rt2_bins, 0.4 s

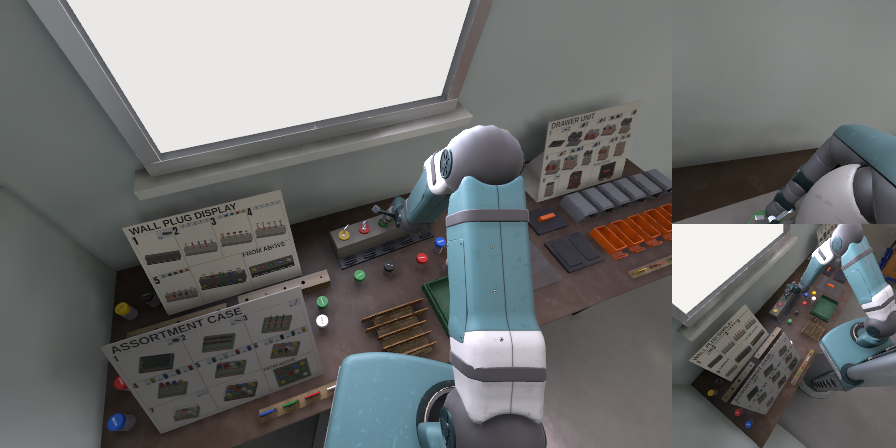R 619 156 114, 9 37 -92, 97 -25 0, 0, tips 13 34 125, 17 53 126, 6 44 70. Base. Camera 11 189 910, 56 12 -82, 21 -98 0

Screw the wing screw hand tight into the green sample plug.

0 128 128 128 128 128 128 247 128 120 129 127 136 129 128 128 128 128 128 128
